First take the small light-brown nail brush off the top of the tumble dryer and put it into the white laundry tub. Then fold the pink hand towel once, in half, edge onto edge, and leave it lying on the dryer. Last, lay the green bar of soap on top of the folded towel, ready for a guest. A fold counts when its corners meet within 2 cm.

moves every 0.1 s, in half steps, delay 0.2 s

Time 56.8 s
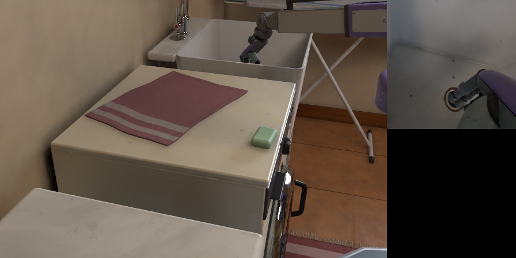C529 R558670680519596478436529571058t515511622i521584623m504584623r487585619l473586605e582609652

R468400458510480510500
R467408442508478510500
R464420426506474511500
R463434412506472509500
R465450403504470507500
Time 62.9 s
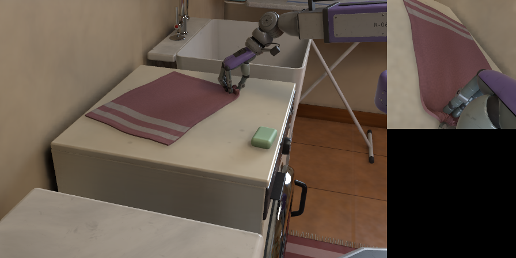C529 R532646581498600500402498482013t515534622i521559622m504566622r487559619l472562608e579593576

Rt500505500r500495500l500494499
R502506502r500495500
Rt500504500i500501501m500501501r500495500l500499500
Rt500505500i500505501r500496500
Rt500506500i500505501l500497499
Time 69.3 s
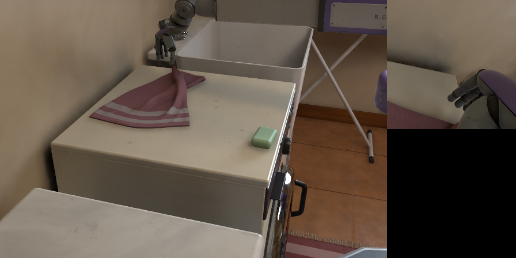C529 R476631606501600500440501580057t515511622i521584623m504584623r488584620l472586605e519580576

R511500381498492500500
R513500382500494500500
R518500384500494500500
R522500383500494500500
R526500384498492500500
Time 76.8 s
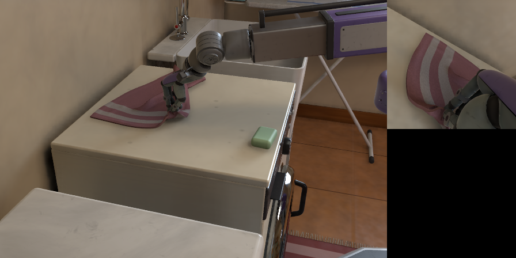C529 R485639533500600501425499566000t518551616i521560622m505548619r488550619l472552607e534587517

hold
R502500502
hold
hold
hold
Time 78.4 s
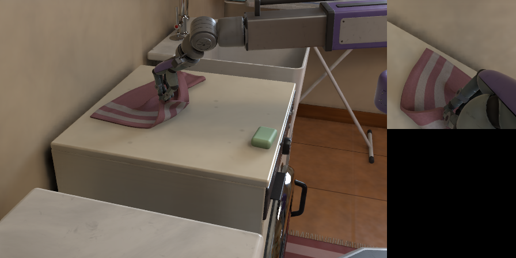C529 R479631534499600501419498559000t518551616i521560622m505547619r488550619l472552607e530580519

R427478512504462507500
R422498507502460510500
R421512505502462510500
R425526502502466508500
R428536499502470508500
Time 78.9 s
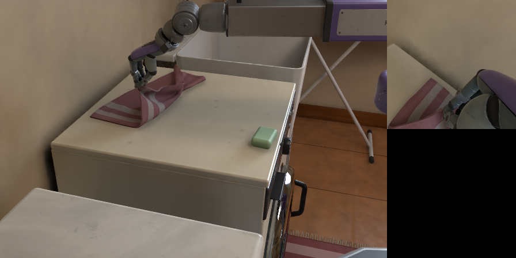C529 R462623537493600503406492532000t518551616i521560622m505547619r488550619l472552607e518575528

R431544494500474508500
R437548493499478506500
R443550494499482504500
R452546494499486504500
R464538495499490504500
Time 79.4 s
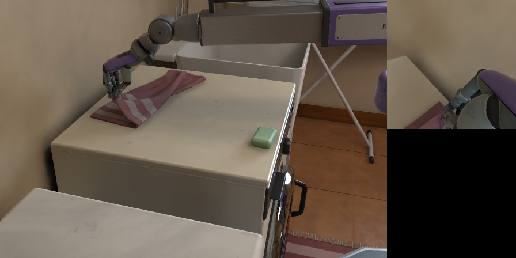C529 R443632536487599501401487508000t518551616i521560622m505547619r488550619l472552607e503584534

R474526495499492504500
R485514499
R496506499
R502502500
hold
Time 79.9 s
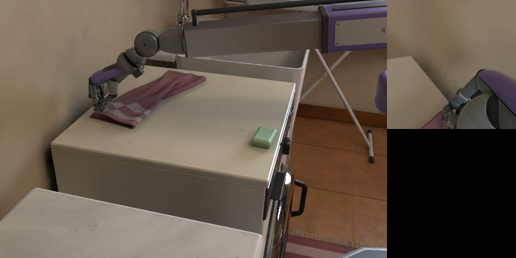C529 R434640535484599500401484499000t518551616i521560622m505547619r488550619l472552607e495592536

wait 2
Rt501517490i499478492m500501500r500502501l499502501
Rt499499500i500494498m500512503r500507501l499509501
Rt497476505i500512501m499524504r499522501l499520501
Rt496468506i500514501m499526504r500522500l501522500
Rt497471504i499516500m499519501r500514499
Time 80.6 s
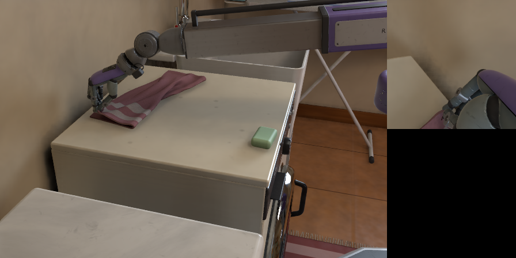C529 R434640535484599500401484499000t518549617i522561622m505553620r488555620l471558608e495593536

Rt499486501i499508500m499508500r500507499l501508499
Rt500496500
hold
hold
hold
R492502502500500508500
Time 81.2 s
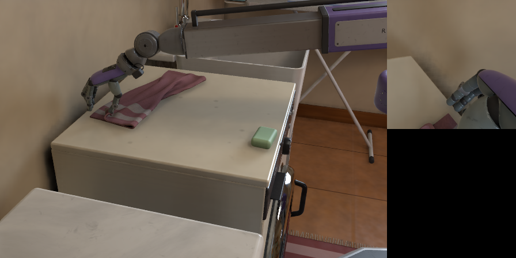C529 R434640535484599500401484499042t515519622i521577623m504577623r487576620l472578607e495593536

R482502502499500516500t500502500i500497500m500498500r500498500l500498500
R475502505501500524500t500504500i500498500m500499500r500496500l500496501
R473500506500500529500t501511498i500494499m500497499r500494500l500494501
R473500506500500531500t500502500i500497500m500497500r500498500l500498500
R475502505499500531500t500503500i500497500m500498500r500498500l500498500
R478502503500500527500t501512496i500492499m501496499r500497500l500497500
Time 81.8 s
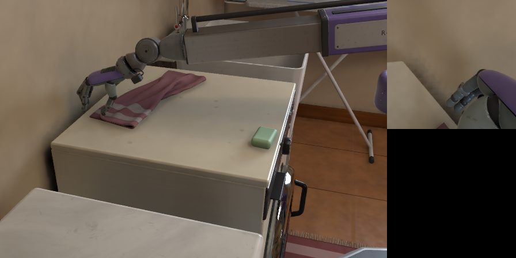C529 R429640536470596500405470499035t515524622i521573623m504575623r487572620l472574608e495598537

R482500504499500523500t500501500i500499500m500498500r500499500l500499500
Rt501503499i500498500r500498500l500499500
Rt501509498i500495499m500497500r500497500l500497500
R502500500500500502500t500496501i500502500m500499500r500501500l500501500
hold
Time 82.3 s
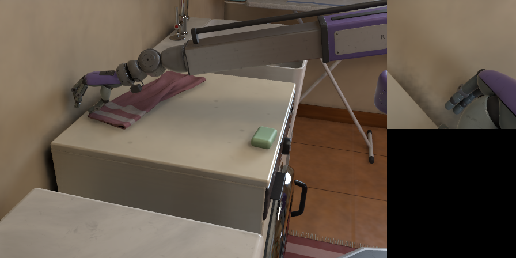C529 R423640537452588499412452499026t515529621i521568623m504571623r487569620l472571608e496605538

hold
hold
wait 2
R502498502
hold
hold
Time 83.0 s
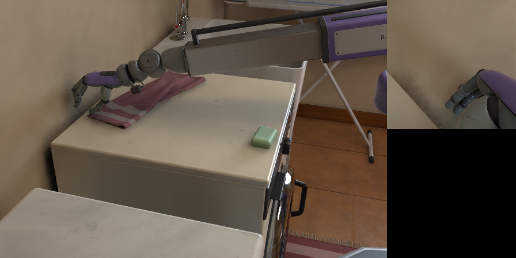C529 R423640537451587499413451499029t515525622i521570623m504570622r487570620l472572608e496606538

R502500500
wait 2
R502488500
R502476500
R506464499
R508464498
R506474501
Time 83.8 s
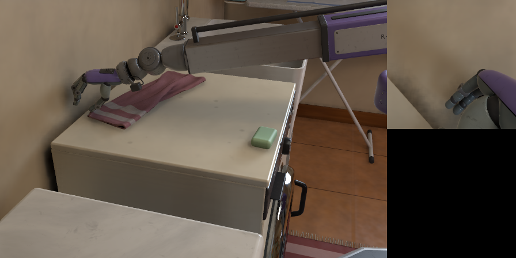C529 R423638537451587499413451499029t515525622i521570623m504570622r487570620l472572608e496603538

R504488501
hold
R502500500
hold
R503512505t500503500i500499500m500498500r500497500l500497500
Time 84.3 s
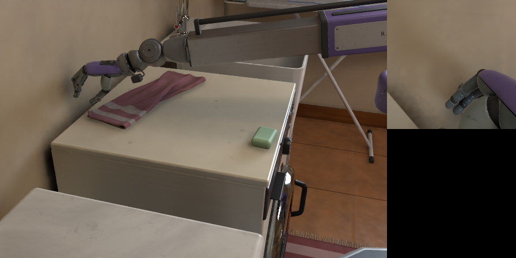C529 R424632537451587499413451499030t515525622i521570623m504570622r487570620l472572608e497599538

R503532516i500497500m500497500
R502542518t500499500i500499500m500500501
R498538511t500507499i500498500m500499500
R496530501499500504500t500500501i500501500m500499500
R495524497501500512500t500502500i501500500
R498514500501500514500t501508497i500495499m500496499r500495500l500495500
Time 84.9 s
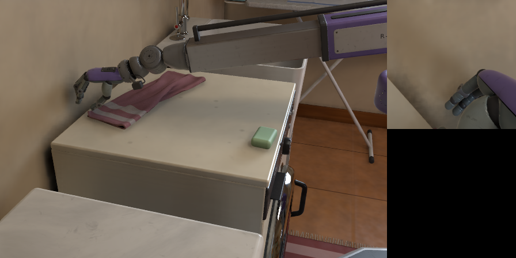C529 R423639539451587499413451499025t515528621i521568623m504568623r487567620l472569608e497605540

R502508502t500499500i500499500m500500501r501500500l501500500
Rm500501500r500501500
hold
R502494502l500501500
R502480502
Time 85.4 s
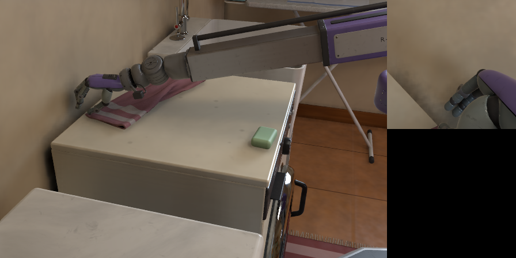C529 R422642539446584499416446499021t515530621i521567623m504567623r488566620l473568608e497610540

R504464499
R510448498
R512452497
R510472498
R504494499
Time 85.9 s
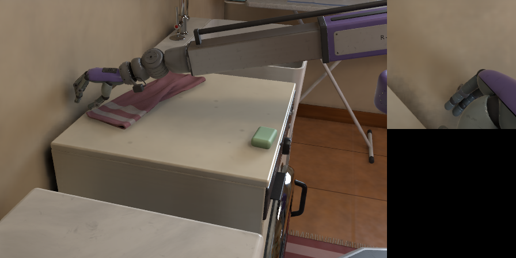C529 R423636539446584499416446499024t515528622i521567623m504567623r487567620l473569608e498605539

hold
hold
R511490524492504491500t500499500r500501500l500501500
R523478548484508483500t500498500i500501500m500502500r500502500l500502500
R535470578478514476500
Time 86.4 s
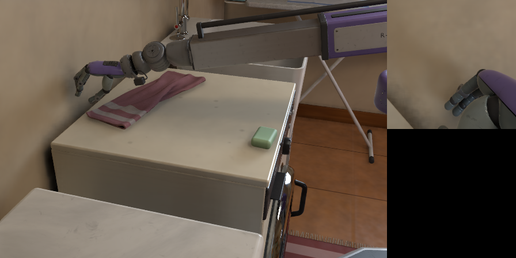C529 R424632539446584499416446499024t515528622i521567623m504567623r487567620l473569608e499602539

R543472593477520470500t500498500i500502500m500502500r500502500l500502500
R551478604479528468500t500495500i500505500m500504500r500505500l500505500
R555484603481534469500
R557492602483538471500
R559500604488542472500
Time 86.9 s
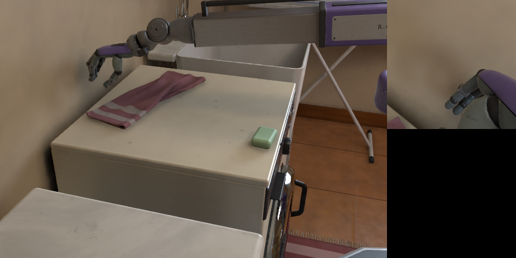C529 R433627557463592491408465519030t515525622i521570623m504570623r487571620l473573608e502589554

R563506601490544473500
R567510600493546475500
R568516596495546477500
R569520593497546478500
R573520591498548482500
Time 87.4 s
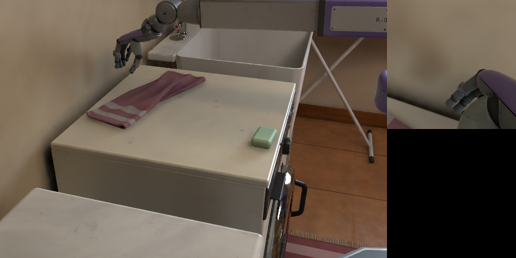C529 R448627582481598489416490554035t515522622i521573623m504573623r487574620l473575608e507581568

R573518591501550484500
R572514587503548485500
R568512579505546487500
R561508567506540490500
R553504556507534492500
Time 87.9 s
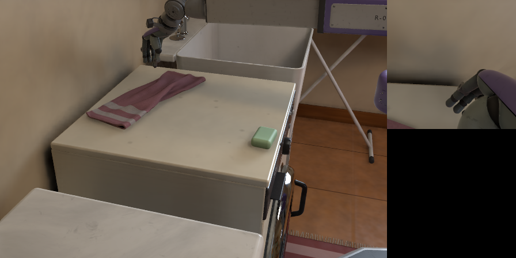C529 R466631606492599492445502583035t515522622i521573623m504573623r487574620l473575608e512581579

R540502543505526495500
R529502529505518497500
R516502515503510497500
hold
R502500500
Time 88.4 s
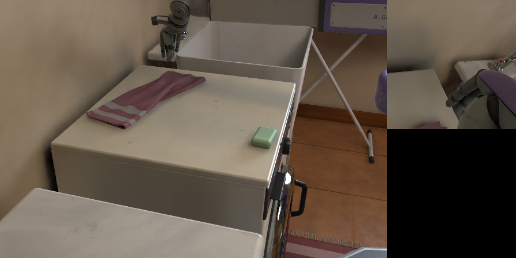C529 R477632619496600498469501595035t515522622i521573623m504573623r487574620l473575608e515581584

hold
hold
hold
R491504475500488500500
R479506449498476498500
R467508423498464498500
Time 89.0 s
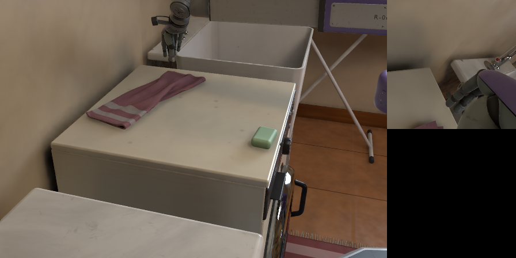C529 R478632620497600499471500596035t515522622i521573623m504573623r487574620l473575608e514581584

R459508406498456498500
R457508395498450500500
R456506393498450502500
R462510402501454504500
R469516413501458504500
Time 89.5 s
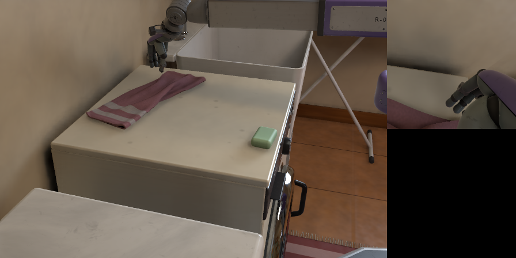C529 R469634599499600497440502580035t515522622i521573623m504573623r487574620l473575608e513583573

R481532439500470502500
R490544465500484502500
R497544486
R501532496
R502518500
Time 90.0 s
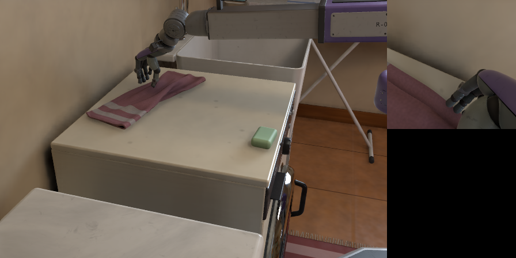C529 R462642583498600498421500562035t515522622i521573623m504573623r487574620l473575608e512588562

hold
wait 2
Rt500504500i500499500m500497500r500495500l500496500
Rt500505500i500497500m500496500r500494500l500495500
Rt500505500m500496500l500495500
Ri500497500m500497500
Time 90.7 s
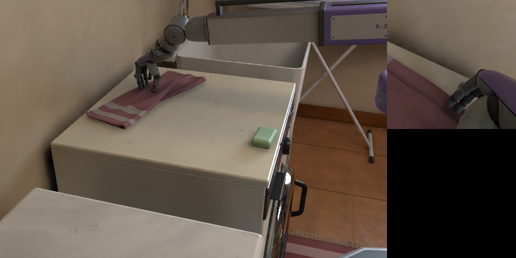C529 R462645583498600497421500562035t515523622i521573623m504572623r487573620l473574608e512592562

Ri500497500
Rt500499500i500499500m500501500l500499500
Rt501507498i500499500m500499500r500497500l500496500
Rt500501500i500501500m500499500r500500499l500500501
Rt500502500m500499500r500499500l500499500
Rt500508498i500496500m500498500r500497500l500498500
